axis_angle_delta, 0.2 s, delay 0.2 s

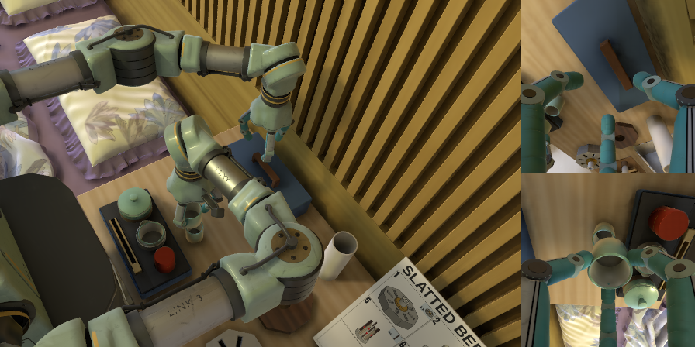R 418 25 901, 0 0 -100, -90 44 0, 43, tips 0 -27 146, 27 16 146, -26 15 146. L 637 69 948, -1 0 -100, 100 -2 -1, 62, tips 0 40 146, 34 -19 147, -34 -19 146. Camera 182 -389 1741, 41 40 -82, 81 -57 13

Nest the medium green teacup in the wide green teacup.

right position: -5.2 2.4 0.0; rotation: 0.02 0.02 1.00 15.0; gripper: 2.8; thumb: 0.0 2.4 -1.1; index: -2.9 -1.8 -1.6; middle: 2.8 -1.5 -1.5
left position: 0.0 0.0 0.0; gripper: 6.3; index: 0.0 0.0 0.0; middle: 0.0 0.0 0.0
